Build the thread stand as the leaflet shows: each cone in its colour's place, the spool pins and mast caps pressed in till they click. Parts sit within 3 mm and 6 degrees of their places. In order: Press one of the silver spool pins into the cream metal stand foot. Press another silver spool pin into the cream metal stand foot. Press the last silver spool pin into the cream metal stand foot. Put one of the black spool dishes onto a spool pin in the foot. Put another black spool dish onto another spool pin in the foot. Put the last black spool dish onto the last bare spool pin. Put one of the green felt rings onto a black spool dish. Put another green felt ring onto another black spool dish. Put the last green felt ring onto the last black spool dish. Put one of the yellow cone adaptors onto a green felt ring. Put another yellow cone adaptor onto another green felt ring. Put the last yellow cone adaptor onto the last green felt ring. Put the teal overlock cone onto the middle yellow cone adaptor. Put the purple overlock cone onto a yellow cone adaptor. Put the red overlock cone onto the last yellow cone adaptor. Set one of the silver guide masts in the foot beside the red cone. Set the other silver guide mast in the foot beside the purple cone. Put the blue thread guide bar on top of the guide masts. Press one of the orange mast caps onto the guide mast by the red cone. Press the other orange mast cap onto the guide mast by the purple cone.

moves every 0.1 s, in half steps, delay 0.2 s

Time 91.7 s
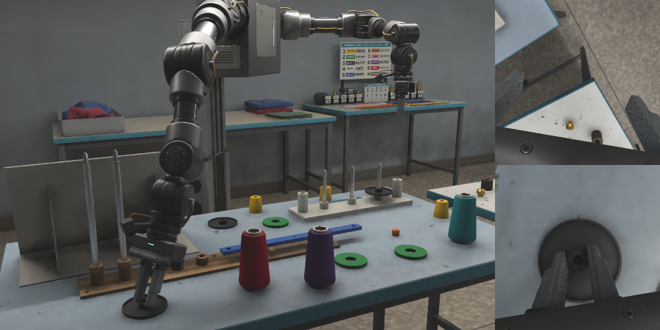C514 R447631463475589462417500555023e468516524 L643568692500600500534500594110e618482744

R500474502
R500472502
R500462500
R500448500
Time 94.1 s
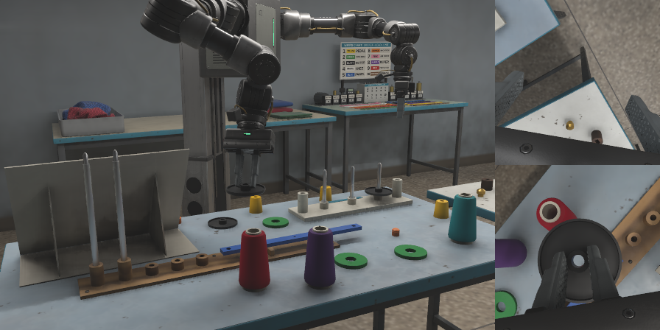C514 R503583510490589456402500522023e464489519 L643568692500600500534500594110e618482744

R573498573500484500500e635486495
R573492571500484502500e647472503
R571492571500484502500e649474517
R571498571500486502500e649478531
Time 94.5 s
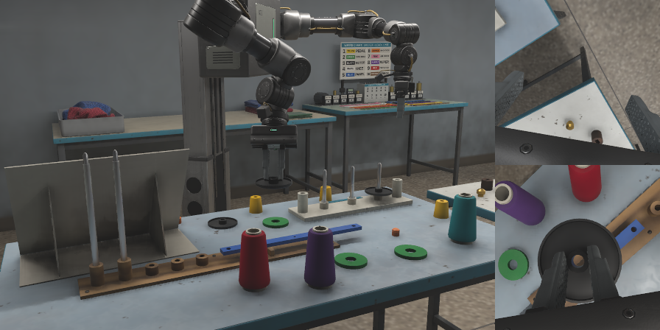C514 R519583526496589455400501509023e491488518 L642568692500600500534500594110e618482744

R569500571500486500500e648476545
R568502574500484500500e651470561
R566502578500482500500e642474573
R567500582502482502500e621486578
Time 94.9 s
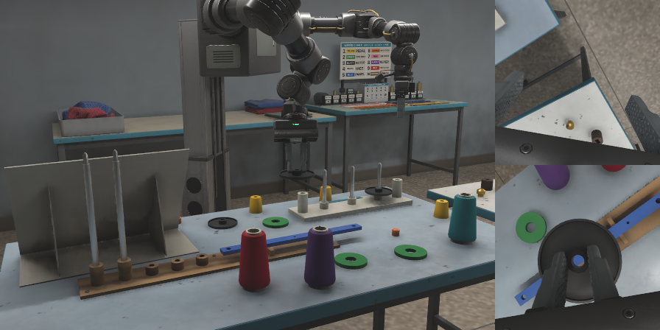C514 R534583541501589454400500498023e524483528 L642568692500600500534500594110e618482744

R563500584502484500500e612486586
R557498582500484500500e599490589
R555494584500482500500e585492593
R552500588502482500500e582488601
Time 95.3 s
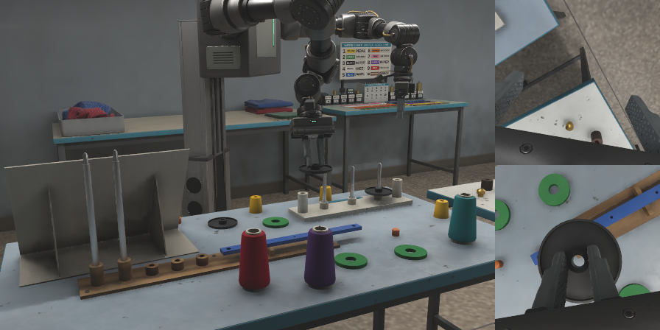C514 R548582558507589455401500485023e548480546 L643568692500600500534500594110e618482744

R553500586500482500500e568486600
R557498585500482500500e556492592 Le500494500
R552502588500484500500
R551500593502484500500e543494594
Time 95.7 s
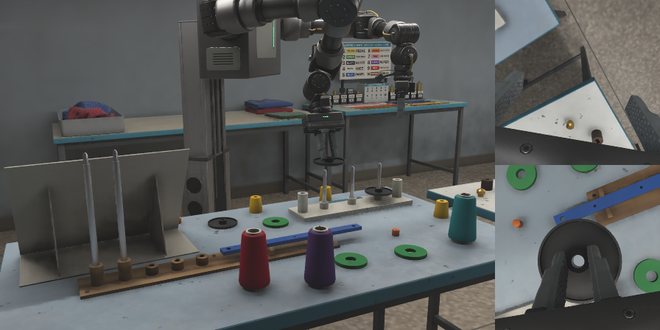C514 R560583577513589456404500472023e564478567 L643568692500600500534500594110e618483744

R546504589500484500500e538488603
R551498586500482500500e528486591
R551500586500482500500e519496574
R551500585502482500500e514500569
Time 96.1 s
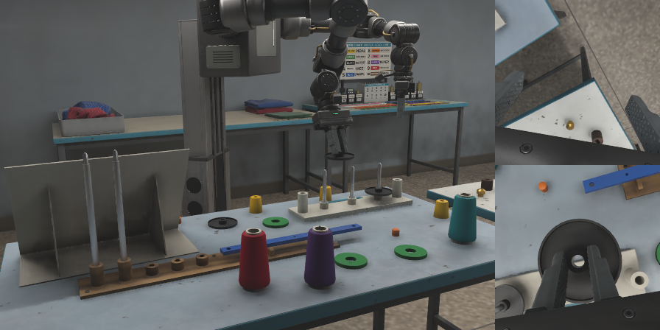C514 R571583597518589458408500460023e572476588 L643568692500600500534500594110e618482744

R548512579502484500500
R544526569502486498500
R530542544e503548530 Le502500500
R513550516500496500500e499556508
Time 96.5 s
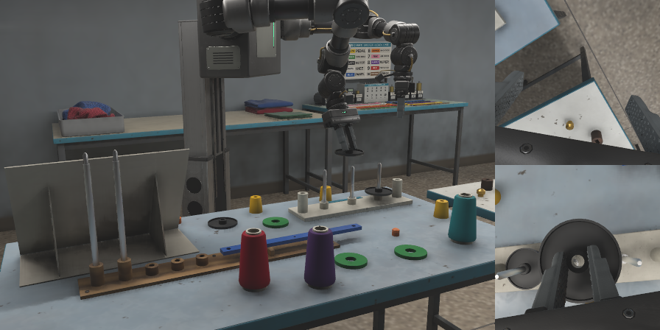C514 R581586614523589461414500450023e574479602 L643568692500600500534500594110e618482744

R502536500
hold
hold
hold
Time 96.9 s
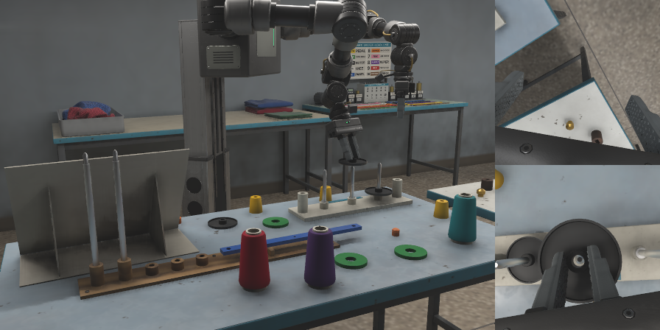C514 R583593616523589461415500448023e574487603 L643568692500600500534500594110e618482744

hold
hold
hold
hold
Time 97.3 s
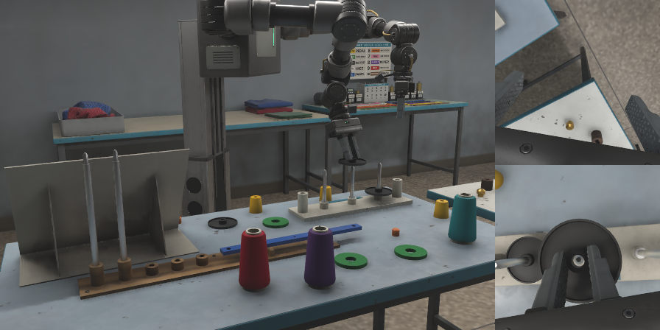C514 R583593616523589461415500448023e574486603 L643568692500600500534500594110e618482744

R500500500
R500504500
R500506502
R500506502
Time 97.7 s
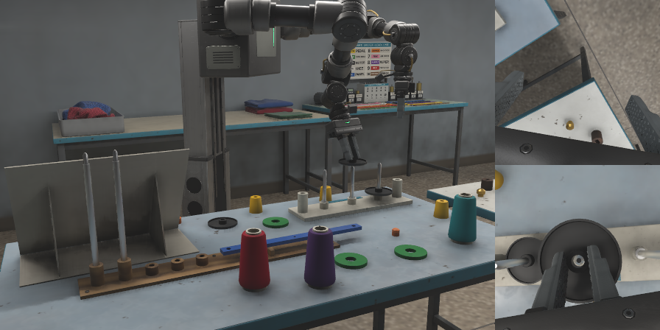C514 R583593616523589461415500448023e574487603 L643568692500600500534500594110e618482744

R500506500
R500506500
R500506500
R500508500
